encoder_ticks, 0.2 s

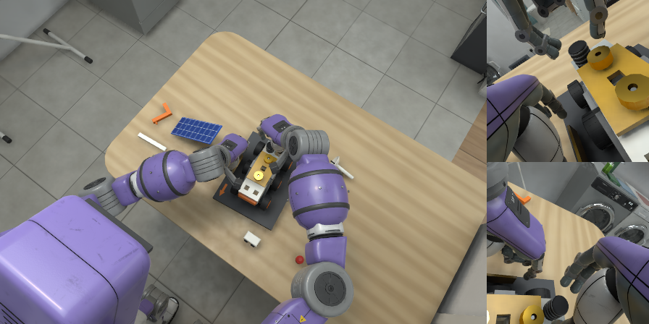R joints 107 18 -82 60 96 -55 -29, 637 11 129, 3 -1 -100, 42 91 0, 42, tips 15 18 124, 24 75 125, 6 75 125, -10 40 66. L joints 62 17 -40 100 11 -90 47, 567 75 52, 0 -3 -100, -99 -10 0, 52, tips 15 -1 124, 15 -92 125, 6 -44 74, -10 -40 66. Torso joints 430. Base. Camera 271 -150 1058, 28 19 -94, 58 -82 0
3265,2249,1110,2732,3135,1417,1722,42,15,18,124,24,75,125,6,75,125,-10,40,66,2759,2246,1593,3188,2176,1023,2581,52,15,-1,124,15,-92,125,6,-44,74,-10,-40,66,430,0,0,2048

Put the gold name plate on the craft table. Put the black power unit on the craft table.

3255,2248,1103,2732,3128,1433,1712,42,15,18,124,24,75,125,6,75,125,-10,40,66,2746,2247,1593,3178,2173,1048,2584,52,15,-1,124,15,-93,125,6,-44,74,-10,-40,66,429,0,0,2048
